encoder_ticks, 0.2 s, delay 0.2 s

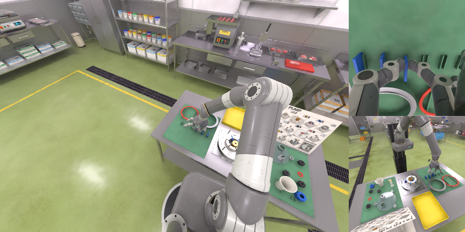R joints -3 52 23 105 -38 32 -48, 553 223 53, 1 9 -100, 9 99 9, 1, tips 0 -14 175, 30 106 171, 0 10 178, -30 105 171. Torso joints 906. Base. Camera 8 188 911, 55 25 -80, 41 -91 0
2011,2635,2313,3239,1614,2407,1504,1,0,-14,175,30,106,171,0,10,178,-30,105,171,906,0,0,2048

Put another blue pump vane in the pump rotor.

2020,2613,2324,3247,1619,2425,1493,0,0,-6,172,30,100,174,0,-5,171,-30,98,175,906,0,0,2048
